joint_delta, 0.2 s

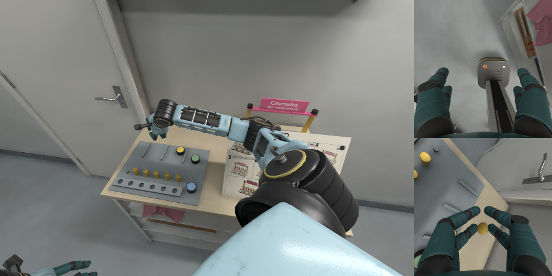R joints 39 52 -40 97 37 -66 54, 624 -332 185, 65 -8 -76, 70 -33 64, 6, tips 19 -12 129, 19 10 129, -19 16 131, -19 -17 131. L joints 49 47 -67 120 -118 96 -24, 383 150 119, 0 0 -100, 0 -100 0, 112, tips 19 66 131, 19 -66 131, -19 -66 131, -19 66 131. Torso joints 812. Base. Head -50 45. Camera 106 -64 666, 45 -55 -70, -77 -64 0

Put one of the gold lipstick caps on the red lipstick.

R482577496548489532423499t500500500i500500500m500494498r500506498 B500500500
